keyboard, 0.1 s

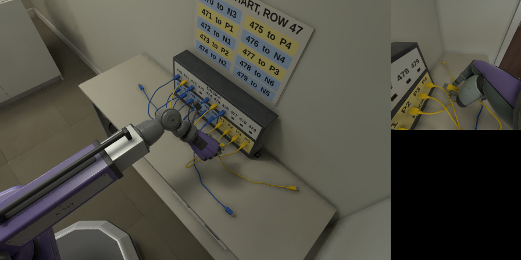R 125 728 430, 51 77 38, 59 0 -81, 0, tips 15 35 121, 16 59 122, 7 33 70, -8 28 64, -17 31 57. Base. Camera 873, 4 82 56, 100 -5 0

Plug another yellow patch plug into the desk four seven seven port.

> d3 r10 w21 q2
